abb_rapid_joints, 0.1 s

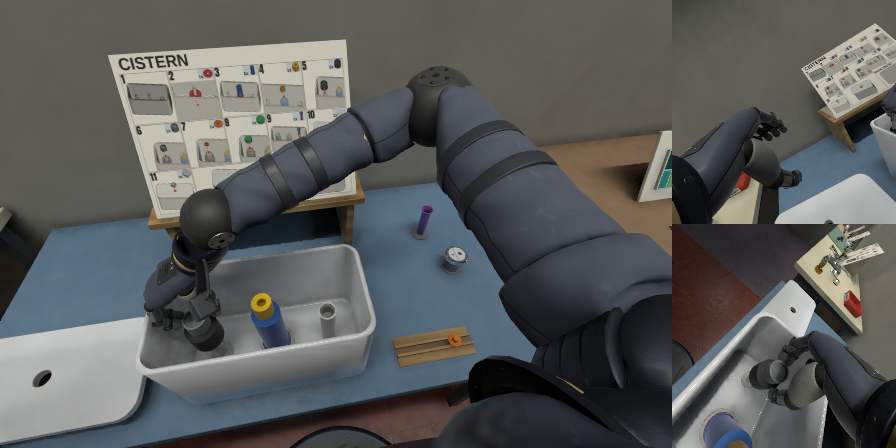R joints 93 17 -106 108 77 -44 19, 413 82 193, -1 -8 -100, 22 97 -7, 46, tips 16 15 125, 24 78 126, 6 75 125, -10 40 66, -21 40 59. L joints -51 62 64 125 -70 39 160, 428 379 365, 47 -36 -81, -77 28 -57, 65, tips 15 -6 124, 21 -86 126, 4 -87 126, -13 -87 122, -27 -87 110. Torso joints 704. Base. Head -26 49. Camera 119 -36 672, 59 -28 -76, -44 -90 0
T_ROB_R: MoveAbsJ [93.1,17.4,-105.7,108.2,77.3,-43.8,18.8], vmax, fine, tool0;
T_ROB_R: g_MoveTo 46.0;
T_ROB_R: Set_thumb [15.5,15.5,124.6];
T_ROB_R: Set_index [23.8,78.2,125.7];
T_ROB_R: Set_middle [5.5,74.7,125.0];
T_ROB_R: Set_ring [-9.8,39.8,65.7];
T_ROB_R: Set_little [-21.2,39.7,59.3];
T_ROB_L: MoveAbsJ [-51.2,62.0,64.0,125.1,-70.3,39.2,159.9], vmax, fine, tool0;
T_ROB_L: g_MoveTo 65.2;
T_ROB_L: Set_thumb [15.1,-6.5,124.1];
T_ROB_L: Set_index [20.7,-86.4,125.9];
T_ROB_L: Set_middle [3.9,-87.0,125.6];
T_ROB_L: Set_ring [-12.6,-87.1,121.9];
T_ROB_L: Set_little [-27.0,-87.3,109.7];
Set_torso [703.6];
Set_base [0.0,0.0,0.0];
Set_head [-25.9,49.3];

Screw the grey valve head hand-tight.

T_ROB_R: MoveAbsJ [90.1,16.5,-102.0,101.3,96.3,-46.5,-15.8], vmax, fine, tool0;
T_ROB_R: g_MoveTo 48.2;
T_ROB_R: Set_thumb [15.6,14.9,124.7];
T_ROB_R: Set_middle [6.5,79.0,126.0];
T_ROB_R: Set_ring [-9.8,39.9,65.8];
T_ROB_R: Set_little [-21.0,39.8,59.4];
T_ROB_L: MoveAbsJ [-51.1,62.0,64.2,124.9,-70.1,39.5,159.9], vmax, fine, tool0;
T_ROB_L: Set_middle [3.8,-86.8,125.6];
T_ROB_L: Set_ring [-12.6,-86.9,121.9];
T_ROB_L: Set_little [-27.0,-89.4,108.9];
Set_torso [701.7];
Set_head [-25.7,49.3];
